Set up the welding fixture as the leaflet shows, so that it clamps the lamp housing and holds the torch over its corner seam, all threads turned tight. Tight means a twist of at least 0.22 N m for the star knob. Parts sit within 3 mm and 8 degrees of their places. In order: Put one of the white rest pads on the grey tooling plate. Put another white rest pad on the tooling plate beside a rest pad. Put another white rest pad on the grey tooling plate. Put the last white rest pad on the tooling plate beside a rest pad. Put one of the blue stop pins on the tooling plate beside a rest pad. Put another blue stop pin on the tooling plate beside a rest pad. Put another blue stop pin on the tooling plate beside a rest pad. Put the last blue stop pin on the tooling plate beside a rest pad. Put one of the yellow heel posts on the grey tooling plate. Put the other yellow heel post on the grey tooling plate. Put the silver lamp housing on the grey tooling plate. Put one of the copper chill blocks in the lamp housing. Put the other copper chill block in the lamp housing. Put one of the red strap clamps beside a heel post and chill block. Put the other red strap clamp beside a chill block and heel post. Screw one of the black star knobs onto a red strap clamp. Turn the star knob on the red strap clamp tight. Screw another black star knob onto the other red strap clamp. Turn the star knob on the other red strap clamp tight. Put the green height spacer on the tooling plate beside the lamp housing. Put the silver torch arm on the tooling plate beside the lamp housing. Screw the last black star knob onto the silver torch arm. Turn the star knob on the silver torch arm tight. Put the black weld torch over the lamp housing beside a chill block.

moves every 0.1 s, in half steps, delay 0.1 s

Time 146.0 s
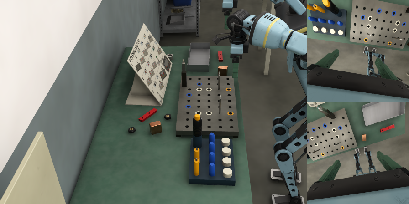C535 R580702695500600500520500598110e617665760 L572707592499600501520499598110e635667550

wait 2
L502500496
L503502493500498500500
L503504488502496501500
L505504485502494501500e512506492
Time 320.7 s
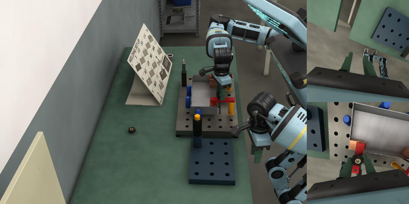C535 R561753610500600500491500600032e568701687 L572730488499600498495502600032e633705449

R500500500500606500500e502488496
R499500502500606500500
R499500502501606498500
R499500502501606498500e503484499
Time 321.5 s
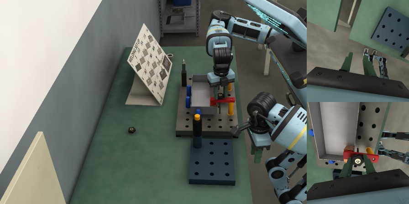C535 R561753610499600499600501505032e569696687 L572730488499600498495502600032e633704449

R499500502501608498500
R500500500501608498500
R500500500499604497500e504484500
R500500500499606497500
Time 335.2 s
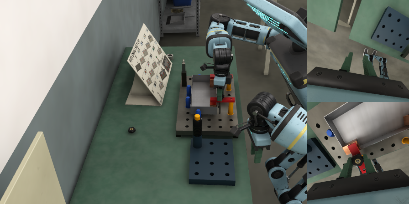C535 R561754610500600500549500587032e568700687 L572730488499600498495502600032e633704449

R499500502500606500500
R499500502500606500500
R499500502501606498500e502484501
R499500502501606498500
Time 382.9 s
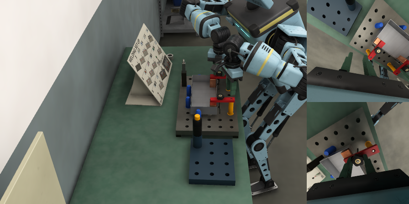C535 R567754660499600499586500450032e536691731 L567730588499600498478502598032e634704559

R500500500500600500500e510474498
R500500500500602500500
R500500500500600500500
R500500500500600500500
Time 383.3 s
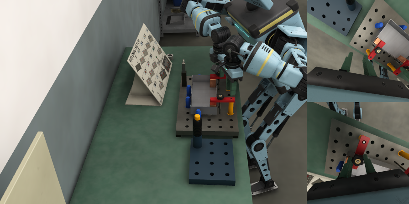C535 R567754660499600499528500404032e538686730 L567730588499600498478502598032e634705559

R500500500498602499500
R500500500498602499500
R500500500500602500500
R498500499500596500511
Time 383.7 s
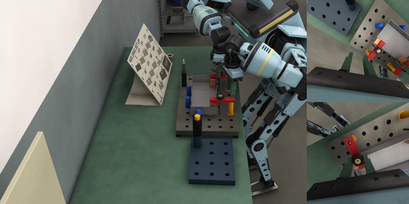C535 R567754660499600500453499412032e540681730 L567730588499600498478502598032e634705559

R498500499500560500500
hold
hold
R500500500500500500500
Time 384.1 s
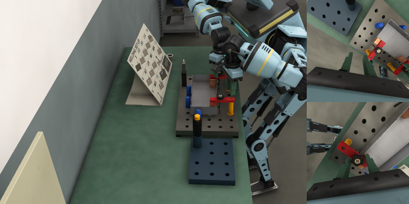C535 R567754660499600500431499427043e541679730 L567730588499600498478502598032e634705559

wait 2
R502500501500456500500
R502500501500414500500
R500500500500400500500e489518504
R500500500500400500500
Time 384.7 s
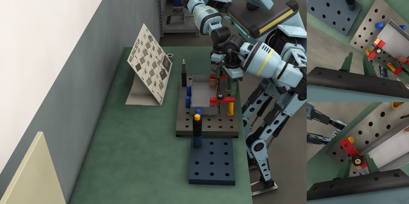C535 R567754660499600500458499409043e540682730 L567730588499600498478502598032e634705559

R500500500500400500500
R500500500500398500500
R498500499499400502500
R500500500500400500500
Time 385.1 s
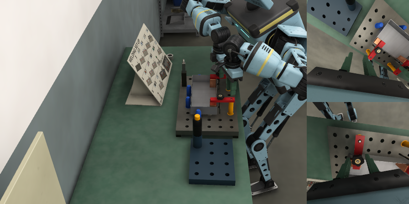C535 R567754660499600500533500406043e538686730 L567730588499600498478502598032e634704559

R500500500500398500500
R501500498500400500500
R500502500500398500500
R500500500500400500500
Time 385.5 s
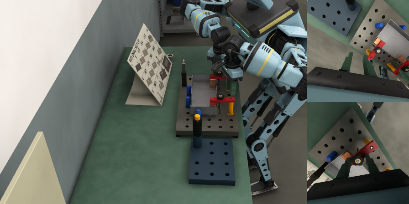C535 R567754660500600499593500464043e536693730 L567730588499600498478502598032e634704559

R500500500500400500500e496514500
R502500501500398500500
R502500501500398500500
R500500500500398500500
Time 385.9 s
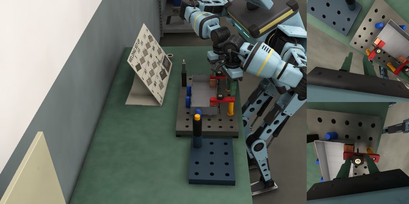C535 R567754660500600499592500540043e535697730 L567730588499600498478502598032e634704559

R500502500500400500500
R500500500500400500500
R500500500500398500500e497510501
R500500500500398500500
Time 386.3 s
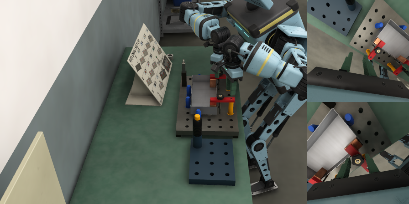C535 R567754660500600500538500593043e534700730 L567730588499600498478502598032e634705559

R500500500500400500500
R500500500500400500500
R500500500500398500500
R500500500500398500500e501504498
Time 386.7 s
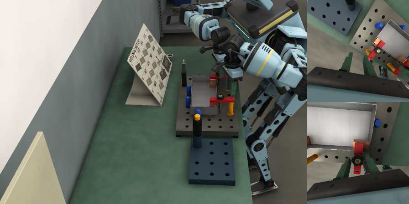C535 R567754660500600500463500593043e534703730 L567730588499600498478502598032e634705559

R500500500500398500500
R500500500500408500500
R500502500500442500500
R500500500500480500500
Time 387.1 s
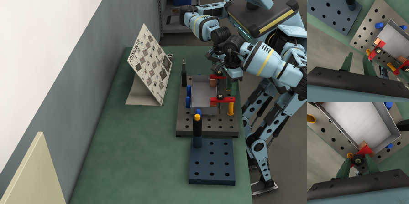C535 R567754660500600500411500546043e534704730 L567730588499600498478502598032e634704559

R500500500
R500500500500500500478
hold
hold
hold
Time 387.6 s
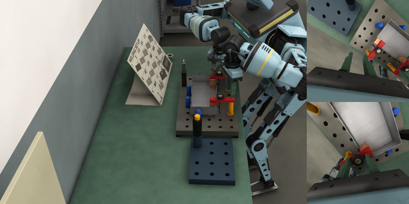C535 R567754660500600500410500543041e534704730 L567730588499600498478502598032e634704559

hold
hold
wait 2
R501500498500544500500
R501500498500586500500
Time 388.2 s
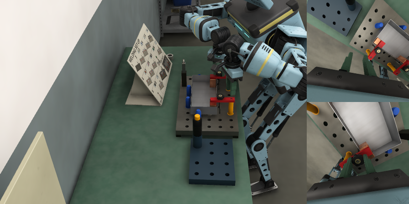C535 R567754660500600500412500547032e534704730 L567730588499600498478502598032e634704559

R501500498500600500500
R501500498500602500500
R500500500500602500500
R500500500500602500500e501484503
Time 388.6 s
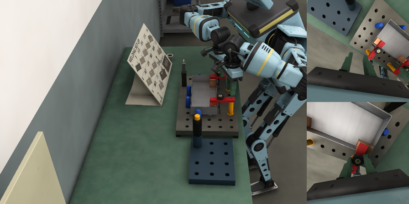C535 R567754660500600500468500595032e534702730 L567730588499600498478502598032e634704559

R500500500500602500500
R500500500500602500500
R500500500500602500500
R500500500500600500500
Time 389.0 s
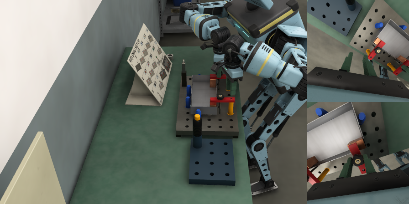C535 R567754660500600500544500590032e535699730 L567730588499600498478502598032e634704559

R500500500500600500500e504480502
R500500500500602500500
R500500500500602500500
R500500500500602500500
